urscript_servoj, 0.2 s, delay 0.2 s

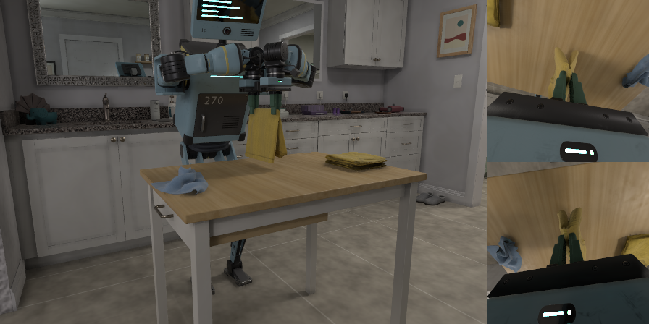R joints 116 15 -81 103 92 -99 81, 430 -8 980, 0 -1 -100, -13 99 -1, 8. L joints 113 6 -75 69 -98 102 69, 567 9 979, 0 0 -100, 13 -99 0, 9. Torso joints 405. Base. Camera 1597 -646 1017, -88 44 -18, 45 89 -1
servoj([2.0302, 0.2598, -1.4089, 1.8034, 1.6023, -1.7343, 1.4177]) # right
rq_move(236) # right
servoj([1.9808, 0.1100, -1.3086, 1.2102, -1.7184, 1.7877, 1.2071]) # left
rq_move(235) # left
set_torso([0.405])
set_base([0.000, 0.000, 0.0000])

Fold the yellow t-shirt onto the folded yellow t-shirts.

servoj([2.0279, 0.3094, -1.3954, 1.8255, 1.6093, -1.7459, 1.1884]) # right
servoj([2.0154, 0.1513, -1.3583, 1.2437, -1.6590, 1.7613, 1.4235]) # left
rq_move(236) # left
set_torso([0.407])
set_base([0.000, 0.000, -0.0001])
